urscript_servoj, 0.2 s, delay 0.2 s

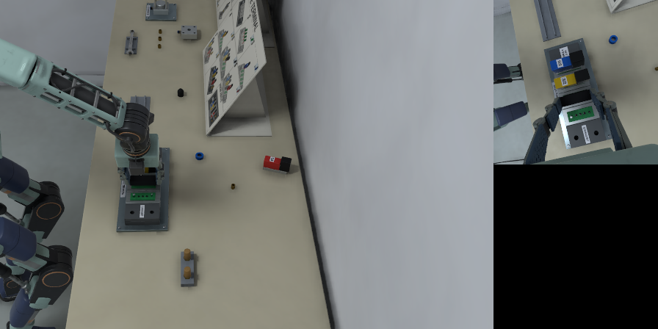R joints 77 48 48 106 -22 48 -96, 420 -229 71, 9 32 -94, 96 -26 0, 65. Torso joints 330. Camera 274 -1237 1157, 27 65 -71, 94 -32 7
servoj([1.3456, 0.8439, 0.8462, 1.8425, -0.3842, 0.8393, -1.6823])
rq_move(134)
set_torso([0.330])

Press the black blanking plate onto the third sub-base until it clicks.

servoj([1.3373, 0.8479, 0.8375, 1.8407, -0.3902, 0.8361, -1.6772])
rq_move(152)
